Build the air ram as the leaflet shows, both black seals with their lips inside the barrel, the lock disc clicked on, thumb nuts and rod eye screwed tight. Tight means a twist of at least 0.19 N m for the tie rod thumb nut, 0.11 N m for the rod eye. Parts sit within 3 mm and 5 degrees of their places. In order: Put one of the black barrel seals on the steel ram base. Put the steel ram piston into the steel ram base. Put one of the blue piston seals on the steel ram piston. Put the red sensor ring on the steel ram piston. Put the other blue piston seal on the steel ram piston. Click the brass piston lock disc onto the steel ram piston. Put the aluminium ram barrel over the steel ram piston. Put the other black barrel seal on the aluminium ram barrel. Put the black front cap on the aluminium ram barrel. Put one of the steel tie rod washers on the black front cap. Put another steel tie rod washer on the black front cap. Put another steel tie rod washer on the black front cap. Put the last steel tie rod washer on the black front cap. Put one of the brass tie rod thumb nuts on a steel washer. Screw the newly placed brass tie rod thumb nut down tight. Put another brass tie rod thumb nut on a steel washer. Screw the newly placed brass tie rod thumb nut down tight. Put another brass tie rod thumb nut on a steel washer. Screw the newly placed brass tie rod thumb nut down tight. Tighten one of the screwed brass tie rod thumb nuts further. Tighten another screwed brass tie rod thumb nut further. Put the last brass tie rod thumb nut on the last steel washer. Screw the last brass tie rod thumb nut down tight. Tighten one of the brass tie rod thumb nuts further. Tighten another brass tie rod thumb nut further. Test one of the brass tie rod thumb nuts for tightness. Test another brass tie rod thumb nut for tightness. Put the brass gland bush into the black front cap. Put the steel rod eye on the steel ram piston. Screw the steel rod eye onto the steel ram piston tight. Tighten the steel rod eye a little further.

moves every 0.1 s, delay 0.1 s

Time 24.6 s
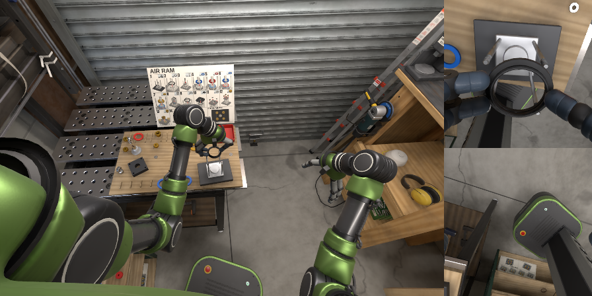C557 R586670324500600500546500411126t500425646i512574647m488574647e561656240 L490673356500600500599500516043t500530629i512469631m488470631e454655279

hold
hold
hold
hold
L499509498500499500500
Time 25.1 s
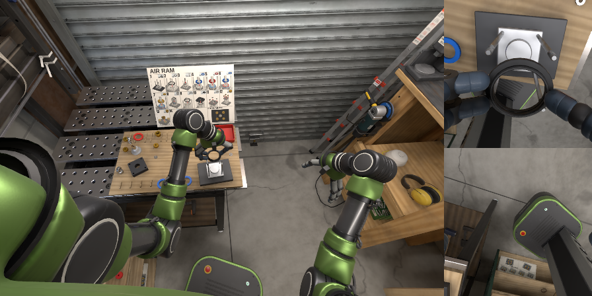C557 R586670324500600500546500411126t500425646i512574647m488574647e561656240 L490674354500600500599500517043t500530629i512469631m488470631e453656275

L499520497500499499500
L499531497
L499537498
L499539499
L500540499
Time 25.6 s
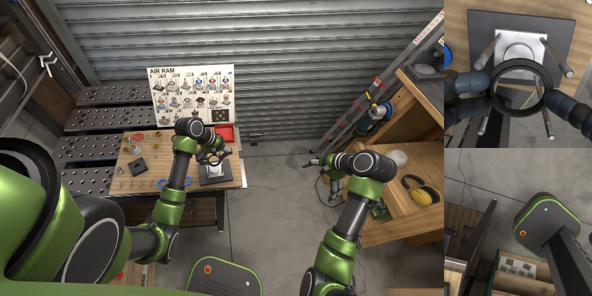C557 R586670324500600500546500411126t500425646i512574647m488574647e561656240 L490685354500600499598500517043t500530629i512469631m488470631e452656272

L500539499
L500535499
L499528498
L499520498
L499513499
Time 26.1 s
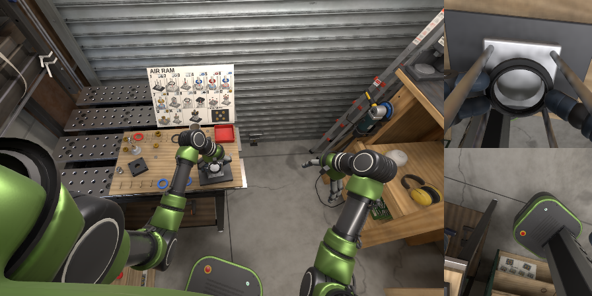C557 R586670324500600500546500411126t500425646i512574647m488574647e561656240 L490700353500600499598500517043t500530629i512469631m488470631e451657268

L500510499t500488495i500510497
hold
hold
hold
hold
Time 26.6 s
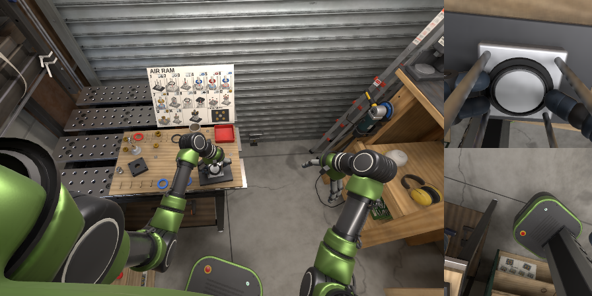C557 R586670324500600500546500411126t500425646i512574647m488574647e561656240 L490703354500600500598500517043t500530628i512469631m488470631e451657267

Lt500491496i500507497m500507498
Lt500497499i500503499m500502499
Lt500501500i500499500m500499500
Lt500502501i500498501m500498501
Lt500503502i500497502m500497502
hold
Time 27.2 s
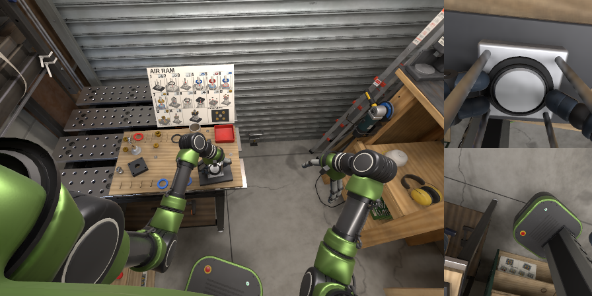C557 R586670324500600500546500411126t500425646i512574647m488574647e561656240 L490703353500600499598500517046t500532629i512468632m488469631e451657267

hold
Lt500501501
hold
Li500499501
Li500498501
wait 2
L499497499
L499492499
L499484499
L500475499i500501499
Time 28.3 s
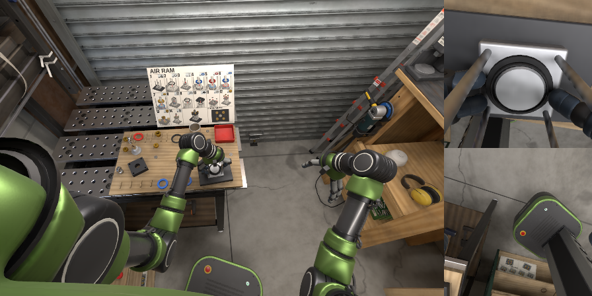C557 R586670324500600500546500411126t500425646i512574647m488574647e561656240 L490703353500600499598500517050t500534631i512466633m488467632e451657267

L500466500
L500460499
L500456499t500501501
L500455499
L500456499
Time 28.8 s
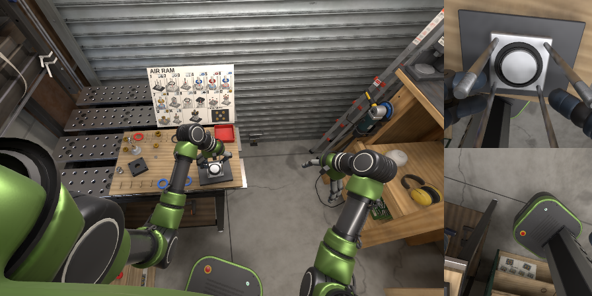C557 R586670324500600500546500411126t500425646i512574647m488574647e561656240 L490689353501600500598500517050t500534631i512467633m488467632e452657270

L499459499
L499468499
L499477499
L499487499
hold
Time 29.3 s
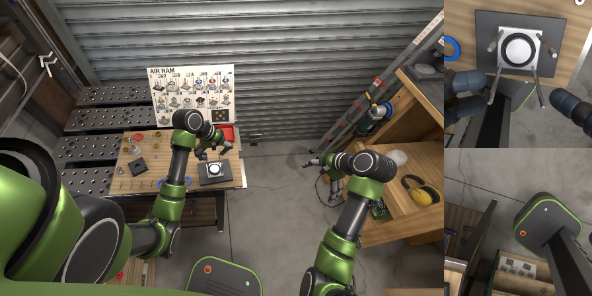C557 R586670324500600500546500411126t500425646i512574647m488574647e561656240 L490673353501600500598500517051t500535632i512467633m488467632e453656275

hold
L500499499
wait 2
Lt500502502i500498502m500498502
Lt500511509i500490509m500489509
Lt500525514i500475514m500475514
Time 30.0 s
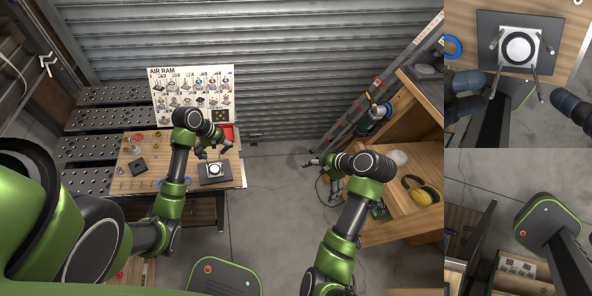C557 R586670324500600500546500411126t500425646i512574647m488574647e561656240 L490671353500600500598500517054t500537633i512465634m488465634e453655276

Lt500533511i500469511m500468511
Lt500526505i500473505m500473505
Lt500514500
Lt500506499i500493499m500494499
hold
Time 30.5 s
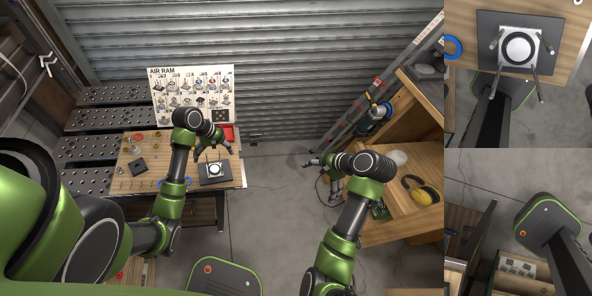C557 R586670324500600500546500411126t500425646i512574647m488574647e561656240 L490671353500600500598500517126t500574646i512427647m488427647e453655276

Li500499500m500499500
L495497500500499500500t500491500i500508500m500508500
L487494503500498500500t500488500i500513500m500513500
L472491508500497500500t500489500i500511500
L455491513501495500500t500489500i500511500m500511500
L438493518500493500500t500489500i500511500m500512500
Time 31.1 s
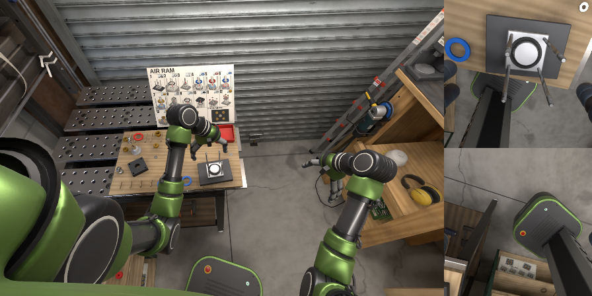C557 R586670324500600500546500411126t500425646i512574647m488574647e561656240 L484669355500600500598500520106t500562646i512439647m488439647e452655277

L426495522500491500500t500489500i500511500m500512500
L420497524500490501500t500489500i500511500m500511500
L418499525500489501500t500489500i500511500m500512500
L417501525500488501500t500489500i500511500m500512500
L417501525500487501500t500489500i500511500m500512500
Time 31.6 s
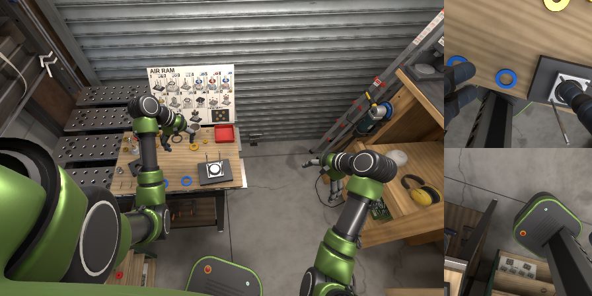C557 R586670324500600500546500411126t500425646i512574647m488574647e561656240 L453668366501600500594499533071t500545646i512456647m488457647e446654283

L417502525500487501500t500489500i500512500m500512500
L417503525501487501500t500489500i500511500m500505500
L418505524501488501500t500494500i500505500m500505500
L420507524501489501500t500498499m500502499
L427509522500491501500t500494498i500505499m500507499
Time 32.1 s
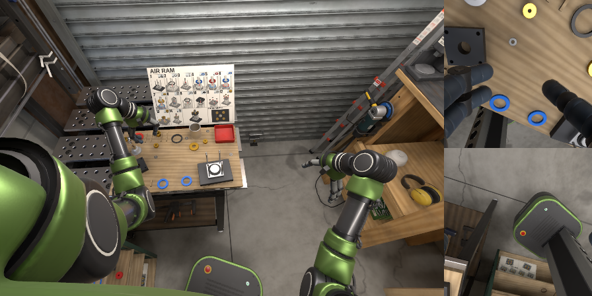C557 R586670324500600500546500411126t500425646i512574647m488574647e562656239 L417670377501600500586499550044t500531646i512469647m488469647e434649294

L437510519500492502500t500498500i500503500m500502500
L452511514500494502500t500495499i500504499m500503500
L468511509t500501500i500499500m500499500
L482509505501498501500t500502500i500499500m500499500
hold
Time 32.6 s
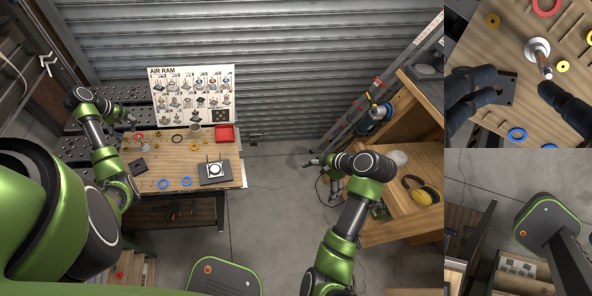C557 R586670324500600500546500411126t500425646i512574647m488574647e562656239 L394675384500600499581500559038t500528645i512472646m488473646e422641302

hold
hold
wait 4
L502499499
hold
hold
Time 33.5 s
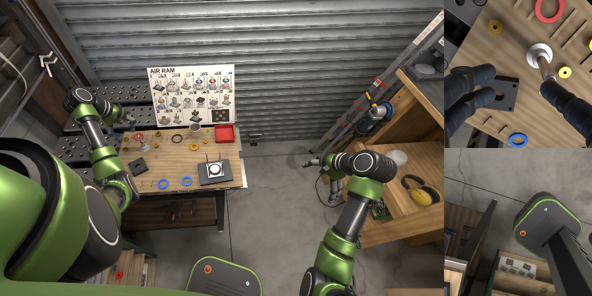C557 R586670324500600500546500411126t500425646i512574647m488574647e562656239 L393676385500600500581500559040t500529645i512472646m488472646e422641302

hold
L506496500
L512494503
L521494507
L526496509
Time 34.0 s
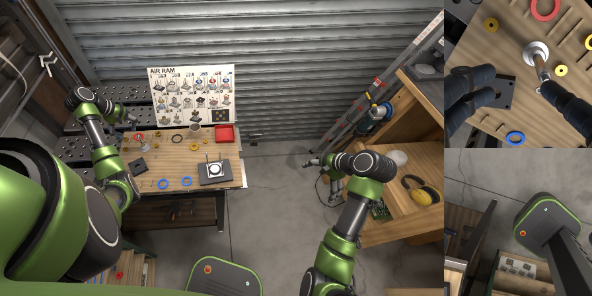C557 R586670324500600500546500411126t500425646i512574647m488574647e562656239 L396675386500600500581500559040t500529645i512472646m488472646e422641302

L524500508
L518502505
L510502502
hold
hold
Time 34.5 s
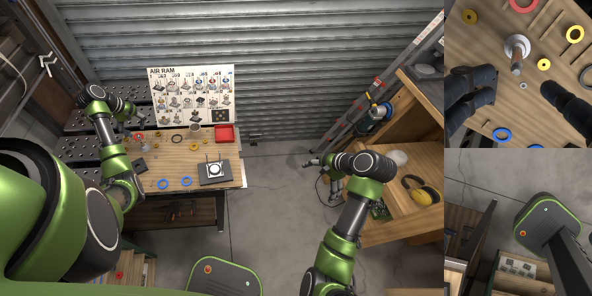C557 R586670324500600500546500411126t500425646i512574647m488574647e561656239 L403675389500600500581500559040t500529645i512472646m488472646e425642303

hold
hold
L501509499500501500500
L501519499
L500530499
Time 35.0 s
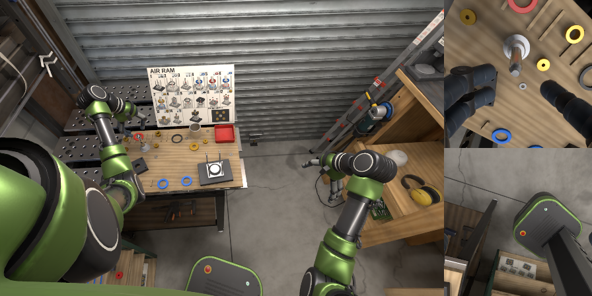C557 R586670324500600500546500411126t500425646i512574647m488574647e562656239 L403678389500600500581500558040t500529645i512472646m488472646e426642303

L500534499
L500537498
L501537498
L501533499
L501527499
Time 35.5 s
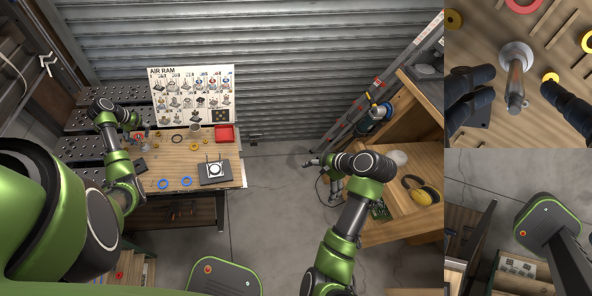C557 R586670324500600500546500411126t500425646i512574647m488574647e562656239 L403692389500600500581500558040t500529645i512472646m488472646e427643301

L500519499
L500512498
L500506498
hold
hold
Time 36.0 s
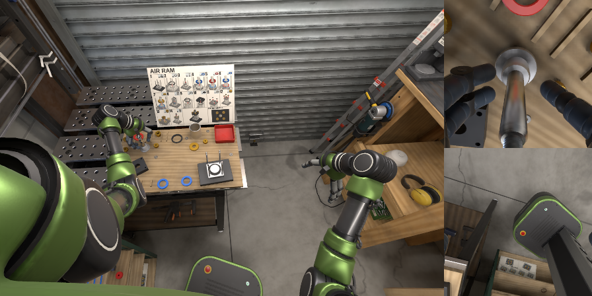C557 R586670324500600500546500411126t500425646i512574647m488574647e562656239 L403700389500600500581500558040t500529645i512472646m488472646e427644301

hold
Lt500497500i500504500m500504500
Lt500496500i500505500
Lm500504500
Lt500496500i500505500m500504500
Lt500496500i500505500m500504500
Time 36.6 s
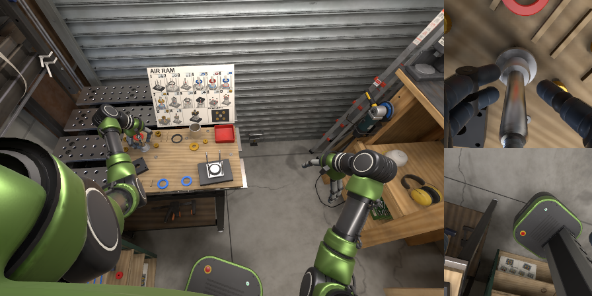C557 R586670324500600500546500411126t500425646i512574647m488574647e562656239 L403700389500600500581500558032t500525645i512477646m488476646e427644301

Lt500496500i500505500m500504500
Lt500496500i500505500m500504500
Lt500496500i500505500m500504500
Lt500496500i500505500m500504500
Lt500496500i500505500m500504500
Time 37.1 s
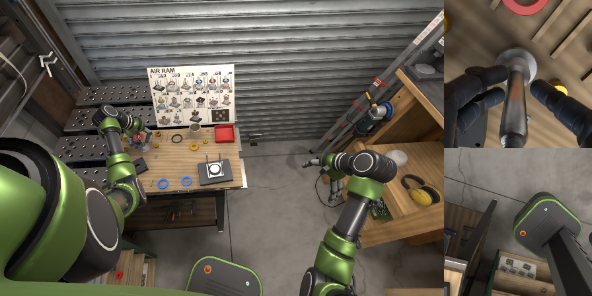C557 R586670324500600500546500411126t500425646i512574647m488574647e562656239 L403700389500600500581500558019t500519645i512484646m488482646e427644301

Lt500496500i500505500m500504500
Lt500496500i500505500m500504500
Lt500496501i500500499m500504501
Lt500496500i500499499m500504500
Lt500501500i500499500m500505500
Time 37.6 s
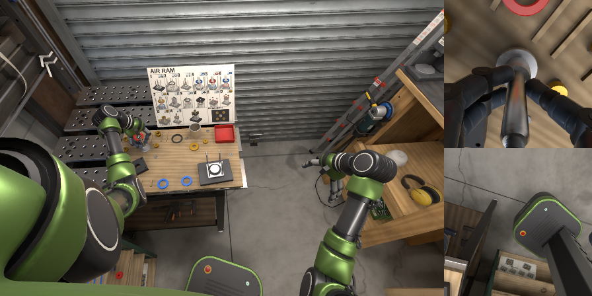C557 R586670324500600500546500411126t500425646i512574647m488574647e562656239 L403700389500600500581500558009t500514646i512488647m488488647e427644301

L501499499m500506500
L501498499t500498499m500501499
L501494499t500493498i500503499m500503498
L501489499t500494499m500501499
L504478497500501500500t500495499m500502499
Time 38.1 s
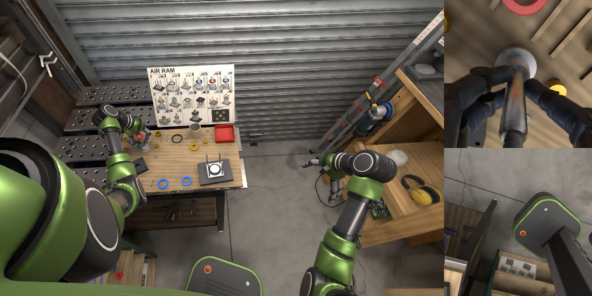C557 R586670324500600500546500411126t500425646i512574647m488574647e562656239 L403699389500600500581500558006t500512645i512487647m488491646e427644301

L511468495500502500500i500505498m500503499
L525459489500504500500t500495498m500504498
L539455483500506500500i500506497
L551457478500508500500t500494497i500507497m500504498
L559461476500509499500t500493497i500507497m500504498
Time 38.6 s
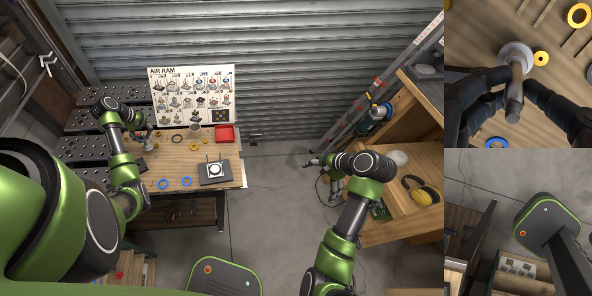C557 R586670323500600500546500411126t500425646i512574647m488574647e562656239 L412685385500600500584500554005t500511645i512487646m488492646e430646298

L563466475500510499500
L565469474500510499500t500493497m500505498
L565473473499510500500
L566475473499510500500
L567477472499511500500
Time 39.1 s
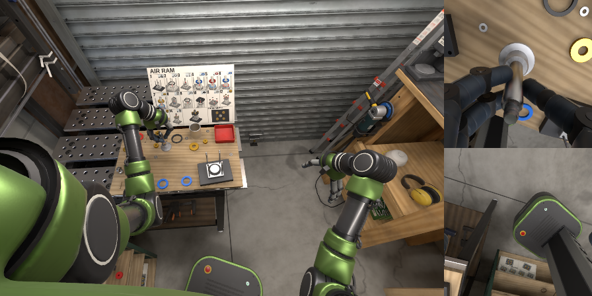C557 R586670324500600500546500411126t500425646i512574647m488574647e562656239 L439671375500600501591500541004t500511645i512487646m488492646e440651291

L568479472500511499500
L568481472500511499500
L568482473500510499500
L567485473499509499500
L565487473499508499500
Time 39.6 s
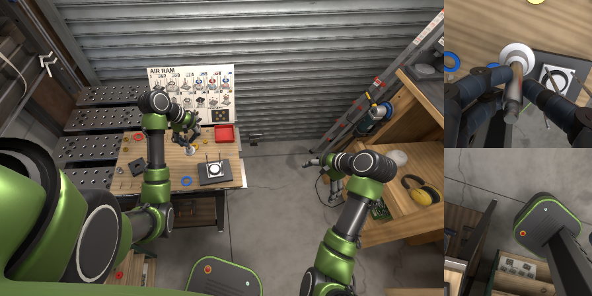C557 R586670324500600500546500411126t500425646i512574647m488574647e561656239 L467663363500600501596500526004t500511645i512487646m488492646e448653285

L558491476500507499500
L548494480500505499500
L535499485500504499500m500503499
L523501489i500511496
L512502494
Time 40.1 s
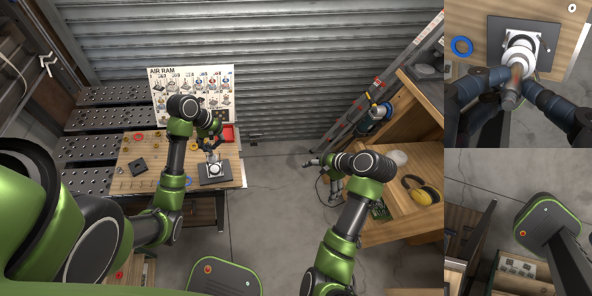C557 R586670324500600500546500411126t500425646i512574647m488574647e561656240 L490661354500600501598500518003t500510644i512485647m488494645e455654282

hold
Lm500500501
L500499499
hold
hold
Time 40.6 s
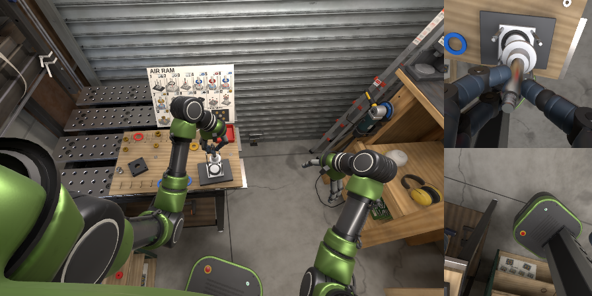C557 R586670324500600500546500411126t500425646i512574647m488574647e561656239 L491661354500600500598500518003t500510644i512485647m488494646e455654281

L501505498499500504500
L501512498499500508500
L501522498
L500529498500500504500
L500531498
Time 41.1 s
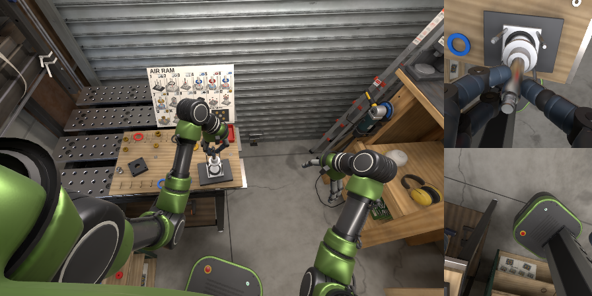C557 R586670324500600500546500411126t500425646i512574647m488574647e561656239 L491667354494600499598506517003t500510644i512485647m488494646e456654281

L499529498
L499522499
L499516499
L500511499
L500508499
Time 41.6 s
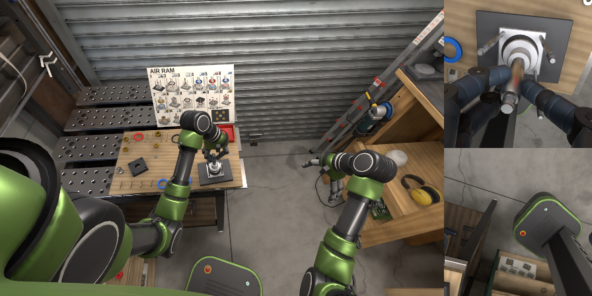C557 R586670324500600500546500411126t500425646i512574647m488574647e561656240 L491678354493600499598507517003t500510644i512485647m488494646e454656276

L500505499
hold
hold
hold
hold
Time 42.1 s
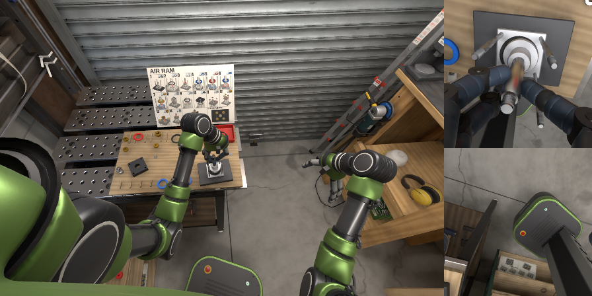C557 R586670324500600500546500411126t500425646i512574647m488574647e561656240 L491680354493600499598507517003t500510644i512485647m488494646e454656274

hold
hold
L498499499i500512496m500499500
hold
hold
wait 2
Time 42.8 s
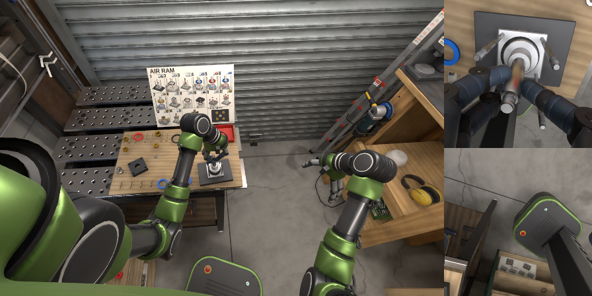C557 R586670324500600500546500411126t500425646i512574647m488574647e561656240 L491680354493600499598507518003t500510644i512486647m488494646e454656274

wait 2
L500499499
L500500499
hold
L500500498
L500500498
L499501498
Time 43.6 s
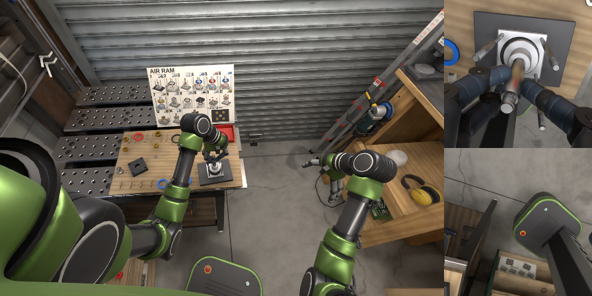C557 R586670324500600500546500411126t500425646i512574647m488574647e561656240 L491680354493600499598507517003t500510644i512486647m488494646e454656274

L499501499
L499499499
hold
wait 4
L499497499
hold
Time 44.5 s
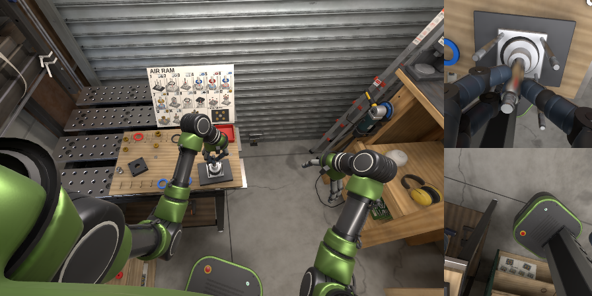C557 R586670324500600500546500411126t500425646i512574647m488574647e561656240 L491680354493600499598507517003t500510644i512486647m488494646e454656274

L500496499500500501500
L500497498
L501498498499501502500
L500500498
hold
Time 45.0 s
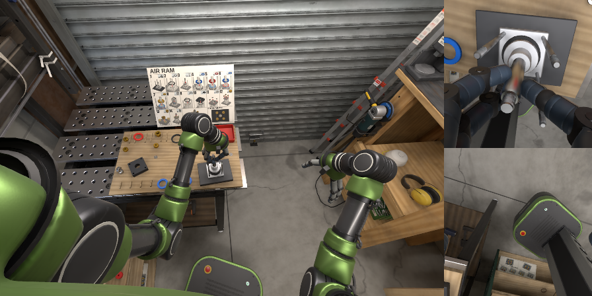C557 R586670324500600500546500411126t500425646i512574647m488574647e561656240 L491680353491600499598509517003t500510644i512486647m488494646e454656275

L500501499
hold
hold
hold
L499500499t500496499i500509497m500499501
Lt500499500i500503499m500499500
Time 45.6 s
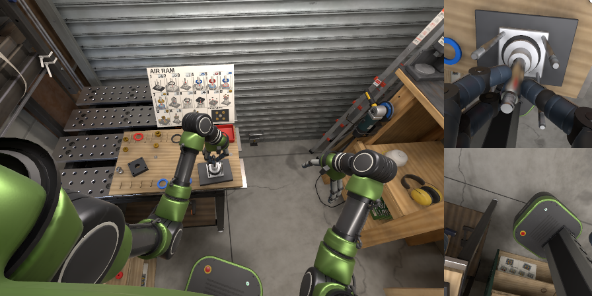C557 R586670324500600500546500411126t500425646i512574647m488574647e561656240 L491680353491600498598509517003t500510644i512486647m488494646e454656275

Lt500501500i500499500
Lt500502500i500498500m500498500
Lt500503500i500497500m500496500
Lt500504500i500496500m500495500
L500499499t500512500i500489499m500483500
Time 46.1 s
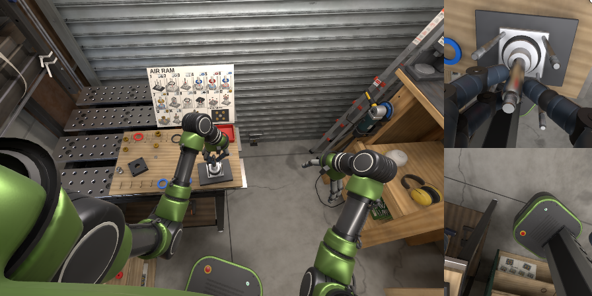C557 R586670324500600500546500411126t500425646i512574647m488574647e561656240 L491680353491600498598509517009t500514645i512483647m488491646e454656275

Li500492500m500485501
Lt500508501i500495500
Li500499500
Lt500502500
L499495499
L499490499
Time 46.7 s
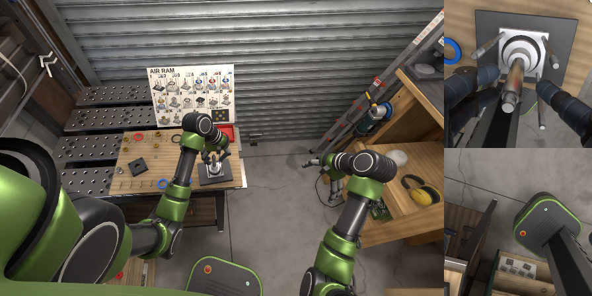C557 R586670324500600500546500411126t500425646i512574647m488574647e561656240 L491680353491600498598509517033t500525646i512475647m488476647e454656275

L499482499
L500475499
L500474499
L500477498
L499486499
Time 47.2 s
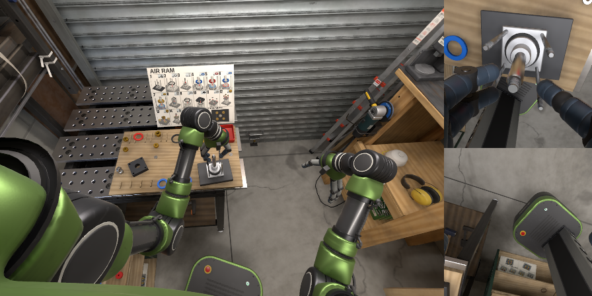C557 R586670324500600500546500411126t500425646i512574647m488574647e561656240 L491673353491600499598509517034t500526645i512475647m488476647e455655278

hold
L499498499
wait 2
Lt500503501i500498501m500497501
Lt500514504i500486503m500485503
Lt500532504i500473503m500473503
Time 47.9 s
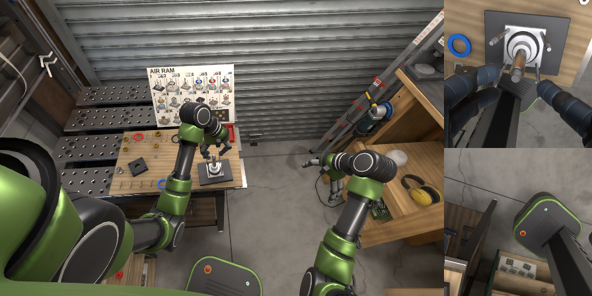C557 R586670324500600500546500411126t500425646i512574647m488574647e561656240 L491669353491600498598509517037t500528646i512474647m488474647e456655279

Lt500540500i500460500m500460500
Lt500531497i500464497m500465497
Lt500520496
Lm500490497
hold
